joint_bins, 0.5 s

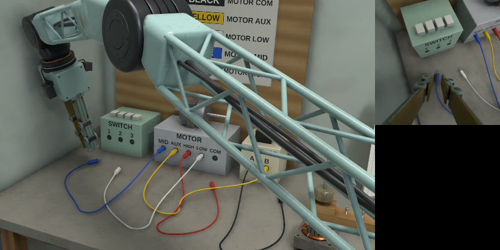R joints 30 69 32 -17 78 92, 935 -632 75, -13 -26 -96, -88 48 -1, 24. Torso joints 10. Camera 235 325 545, 36 -87 -34, -92 -39 3

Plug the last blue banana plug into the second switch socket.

129 133 136 127 116 131 35 128
